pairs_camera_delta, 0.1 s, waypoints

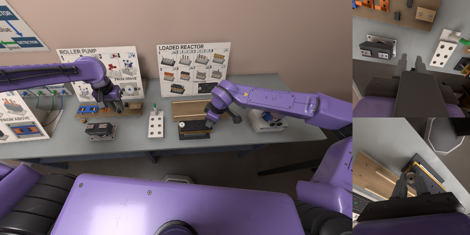R 167 25 593, 0 52 85, -55 71 -44, 24. L -274 -45 564, 0 52 85, 100 -6 4, 25. Base. Head 5 59. Camera 620, 0 -52 -85

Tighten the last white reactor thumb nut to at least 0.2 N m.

R: position x=+1 y=-1 z=+0 rotation rx=+0.0 ry=+0.9 rz=+1.5 grip=-5 | L: position x=+1 y=+0 z=+0 rotation rx=+0.4 ry=+0.3 rz=+0.3 | base forward=+0 left=+0 turn_left=-0.1 | head pan=-0.3 tilt=-0.5
